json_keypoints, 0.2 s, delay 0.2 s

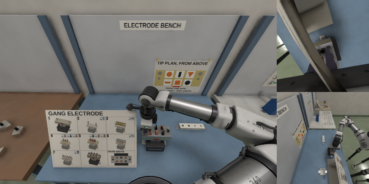R 549 69 148, 1 2 -100, 99 14 1, 14. Base. Camera 253 24 631, 75 21 -63, 27 -96 0
{"arm": {"points": [547.8, 66.2, 268.3, 532.2, 66.4, 148.1, 565.6, 71.2, 148.5]}, "base": [0.0, 0.0, 0.000]}

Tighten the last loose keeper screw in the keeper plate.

{"arm": {"points": [552.5, 78.3, 265.4, 535.6, 75.8, 145.4, 568.5, 80.6, 145.3]}, "base": [-0.4, -0.4, -0.001]}
